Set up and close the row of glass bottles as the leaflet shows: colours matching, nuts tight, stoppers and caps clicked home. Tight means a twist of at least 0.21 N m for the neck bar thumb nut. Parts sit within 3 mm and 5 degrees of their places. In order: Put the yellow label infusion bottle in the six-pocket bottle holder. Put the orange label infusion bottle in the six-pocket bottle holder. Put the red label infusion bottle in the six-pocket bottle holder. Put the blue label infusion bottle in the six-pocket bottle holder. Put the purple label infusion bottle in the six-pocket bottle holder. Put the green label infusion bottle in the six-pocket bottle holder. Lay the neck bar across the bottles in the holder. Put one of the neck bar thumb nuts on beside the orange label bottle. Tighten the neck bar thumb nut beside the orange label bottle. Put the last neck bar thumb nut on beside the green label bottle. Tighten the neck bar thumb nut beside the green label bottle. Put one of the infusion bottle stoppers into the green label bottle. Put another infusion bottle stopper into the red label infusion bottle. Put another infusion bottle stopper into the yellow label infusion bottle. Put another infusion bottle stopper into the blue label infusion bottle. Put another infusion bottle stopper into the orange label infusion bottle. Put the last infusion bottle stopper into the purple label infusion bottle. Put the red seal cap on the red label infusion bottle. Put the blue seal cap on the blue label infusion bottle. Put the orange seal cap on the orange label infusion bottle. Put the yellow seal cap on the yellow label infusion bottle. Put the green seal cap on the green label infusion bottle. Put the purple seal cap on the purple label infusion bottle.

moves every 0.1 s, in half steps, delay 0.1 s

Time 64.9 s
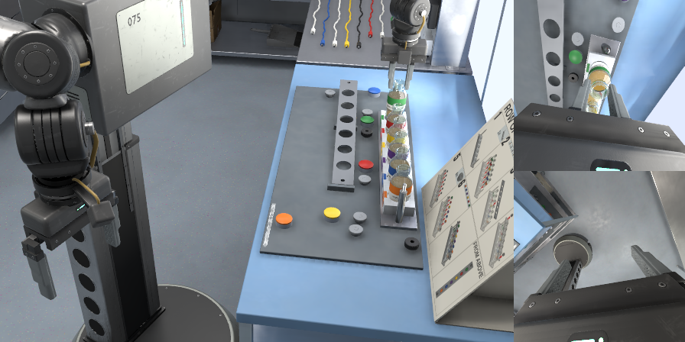C536 R441653407500600500446500416110e382567420 L593696621500600500599500486031e551604659

L500522498e502520502
L500528500e504528500
L500530502
L500524500
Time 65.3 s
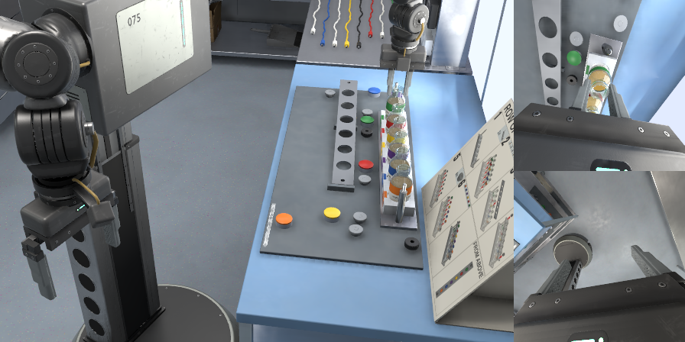C536 R441653407500600500446500416110e382567420 L593701621500600500599500486031e552608659

L500512498
hold
hold
hold
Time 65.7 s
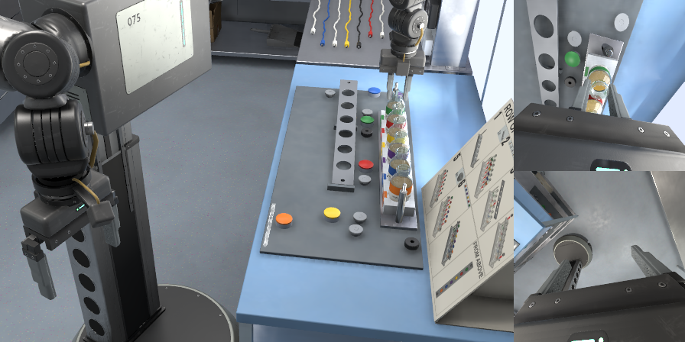C536 R441653406500600500446500416110e382567420 L593704621500600500599500486031e552609658

L498502500500500500527
hold
hold
L500500500
hold
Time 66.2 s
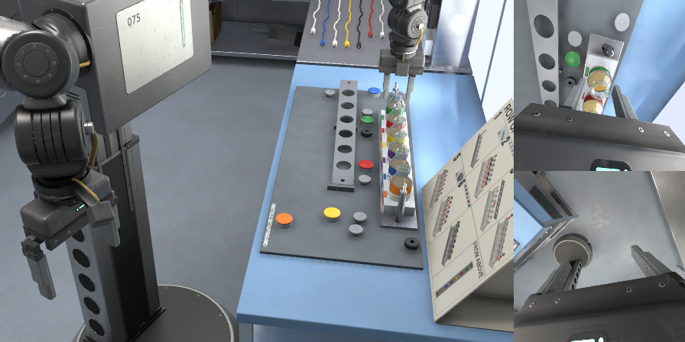C536 R441653407500600500446500416110e382567420 L593704621500600500599500486055e552609659

hold
L500498500
L500490500
L500476500
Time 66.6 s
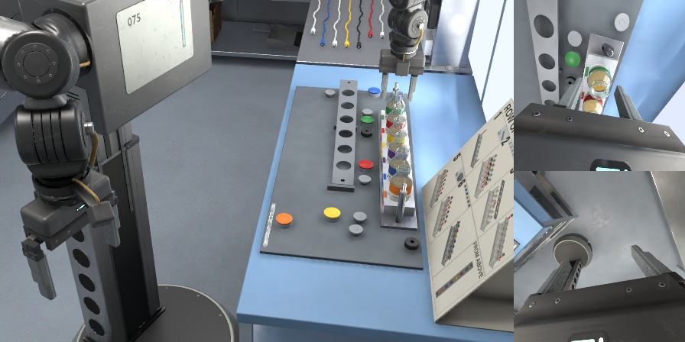C536 R441653407500600500446500416110e382567420 L593704621500600500599500486058e552609658

L494458499
L484448498
L453456493502500500500
L424476488504500502500
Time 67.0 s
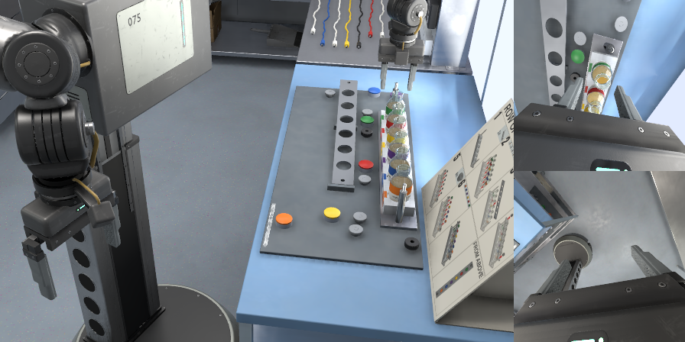C536 R441653406500600500446500416110e382567420 L590695620501600500599499486058e550607661

L408500484504500502500
L404520485504500500500
L408540486504500500500
L418556487504500502500e505514493
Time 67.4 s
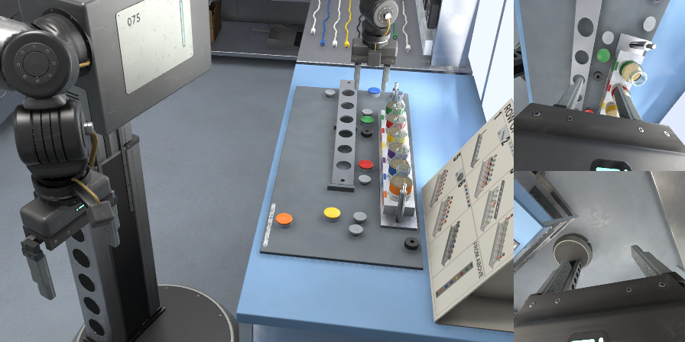C536 R441653407500600500446500416110e382567420 L571696617501600503599499486058e547608666

L441572491e513514487
L465580492e514528484
L484570498500500500500e511536489
L496550500e507528491
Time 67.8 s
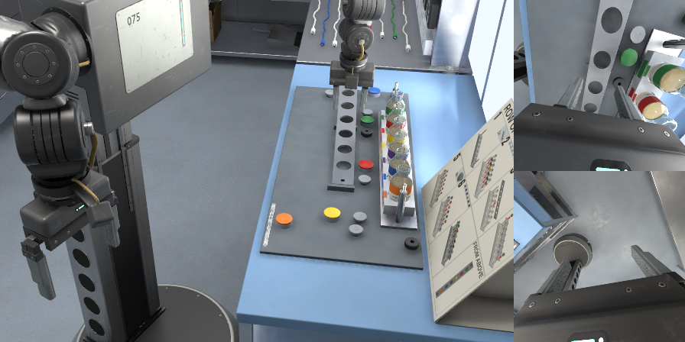C536 R441653406500600500446500416110e382567420 L560711615501600505599500486058e549612664

L500530500e504518498
L500518500e502514500
L498508500e500508502
L500504500e498508502
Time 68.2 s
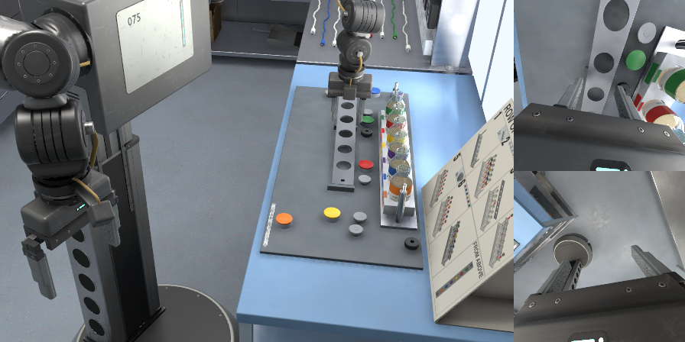C536 R441653407500600500446500416110e382567420 L560717616501600505599500486058e550617663

Re500504500 L500502500e498508502
hold
hold
hold
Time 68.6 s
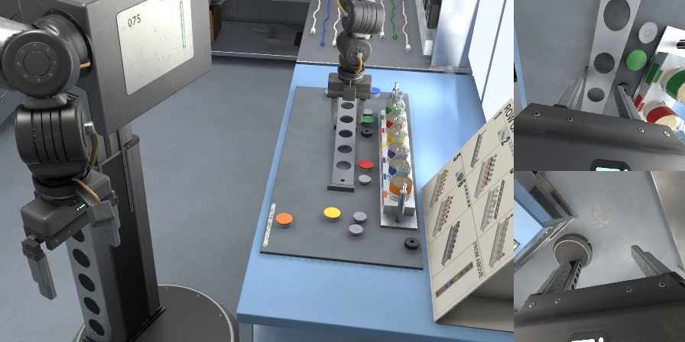C536 R441652407500600500446500416110e382567420 L560718616501600505599500486058e549618663

L500510498
L500522498
L500530500
L500528500
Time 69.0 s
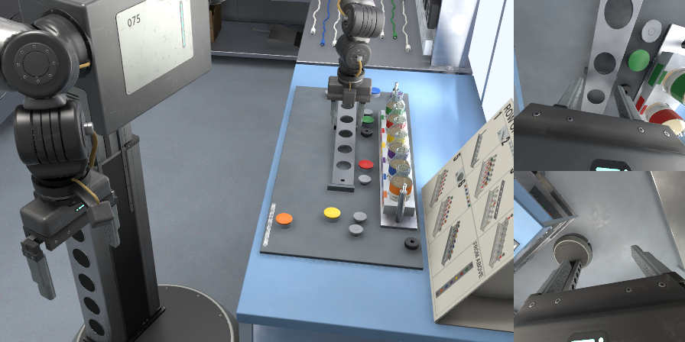C536 R441653406500600500446500416110e382567420 L560721615501600505599500486058e550619663

L498516502
L498504500500500500500
L498500500
hold
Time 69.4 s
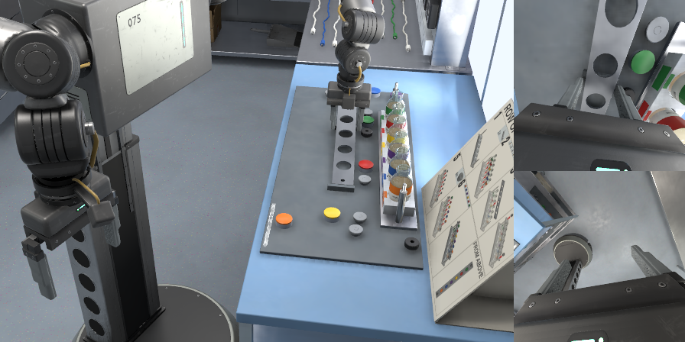C536 R441653407500600500446500416110e382567420 L560724615501600505599500486058e551621662

L500500500500500500484
hold
hold
hold
L500498502
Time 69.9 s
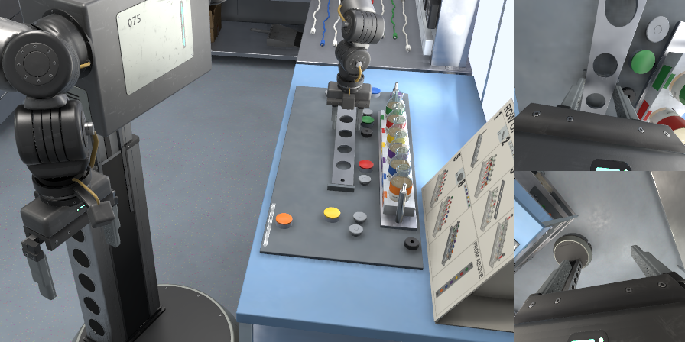C536 R441653407500600500446500416110e382567420 L560724615501600505599500486052e551621661

L500488500
L500476500
L500462498
L502450498
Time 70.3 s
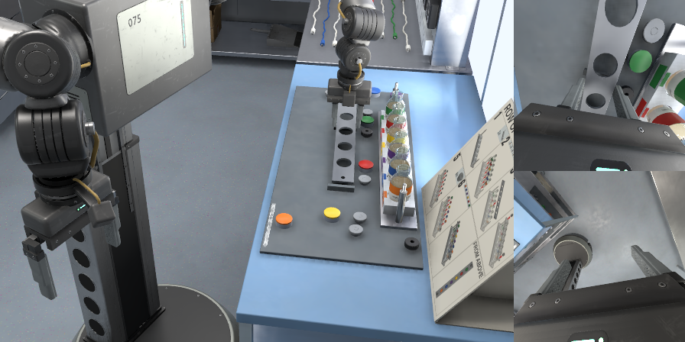C536 R441653407500600500446500416110e382567420 L560721615501600505599500486052e550620662

L507436489
L515424476
L529420456498500500500
L541424439e529454452
